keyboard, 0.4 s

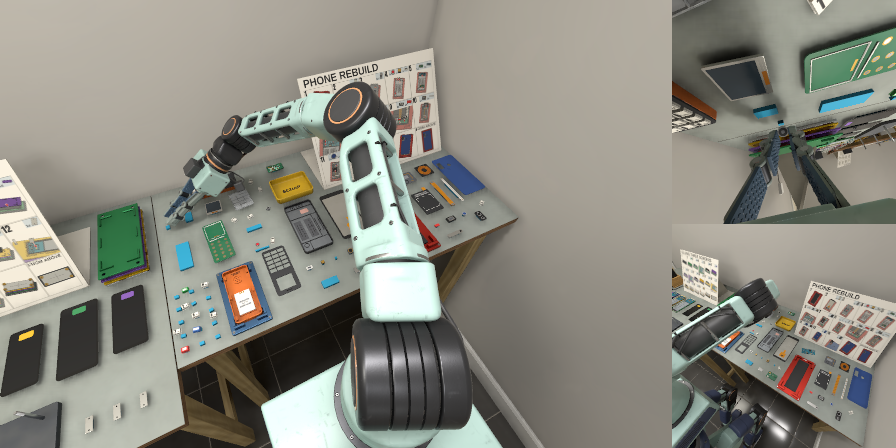R -418 617 516, -70 61 -36, 46 1 -89, 17. Base. Camera 660, 0 79 62, 100 0 0

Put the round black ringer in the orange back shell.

> d41 r14 s36 i5 l10 x6
